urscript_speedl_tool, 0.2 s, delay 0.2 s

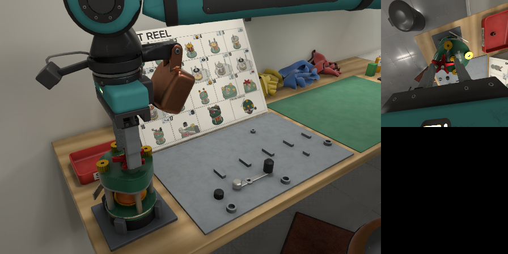R -102 256 380, -1 100 0, -47 0 88, 46. Camera 409, -1 49 87, 100 2 0

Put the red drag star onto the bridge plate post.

speedl(in_tool([-0.002, -0.002, 0.000, 0.00, 0.04, -0.01]), a=5)
rq_move(107)
